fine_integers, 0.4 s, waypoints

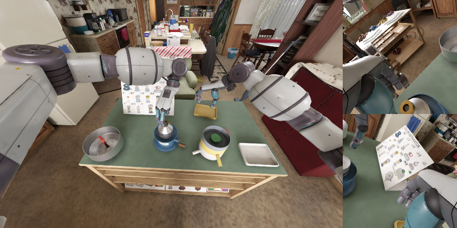R 739 -210 1012, 0 0 -100, 64 77 0, 62, tips 21 17 153, 29 99 154, 6 99 154. L 616 38 1013, 0 0 -100, 94 -34 0, 62, tips 21 -17 153, 30 -99 155, 6 -99 154. Base. Head 0 45. Camera 190 0 1460, 71 0 -71, 0 -100 0
73905,-20977,101224,-10702,-29497,-40,6174,2123,1686,15321,2940,9914,15443,588,9887,15420,61593,3797,101283,-25701,-18015,-21,6183,2113,-1707,15334,2963,-9930,15493,597,-9931,15437,0,0,0,16,7840

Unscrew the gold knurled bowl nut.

73900,-20978,101202,-10703,-29494,-40,6175,2142,1718,15321,2936,9934,15444,592,9892,15415,61477,3656,97385,-25696,-18020,-18,6196,2126,-1685,15335,2961,-9945,15494,599,-9932,15433,2,-2,2,18,7841
